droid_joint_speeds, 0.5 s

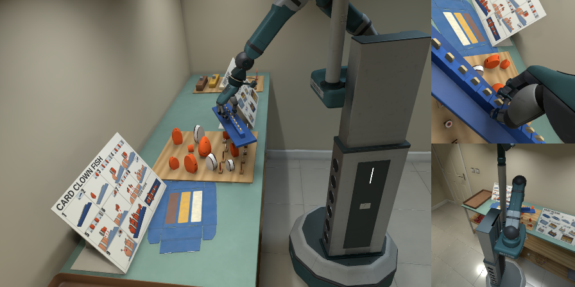R joints -94 38 101 13 -12, 7 573 1037, 14 -15 -98, -24 95 -18, 12, tips 16 33 124, 24 60 126, 7 60 125. Torso joints 781. Base. Camera -1199 608 1637, 85 3 -52, -2 -100 -9

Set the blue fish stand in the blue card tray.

[0.00, 0.00, 0.00, 0.00, 0.00, 1.00, -0.003, -0.001, 0.000, 0.000, 0.000, 0.000, 0.000, 0.000, 0.000, 0.000, -0.297, 0.039, -0.538]
